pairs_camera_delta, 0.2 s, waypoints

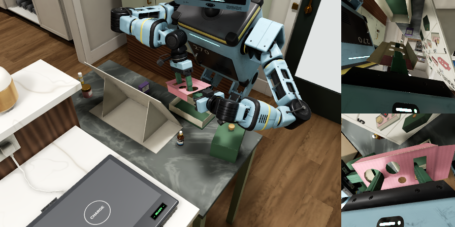R 62 -112 1317, 19 90 40, -46 -28 84, 75. L 104 -75 1252, -46 -30 83, -87 34 -36, 0. Base. Camera 1022, 0 -71 -70

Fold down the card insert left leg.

R: position x=+0 y=+1 z=+0 rotation rx=-0.2 ry=+0.3 rz=+0.3 grip=-10 | L: position x=-3 y=-6 z=-2 rotation rx=-0.2 ry=-0.1 rz=+0.0 | base forward=+0 left=+0 turn_left=+0.0
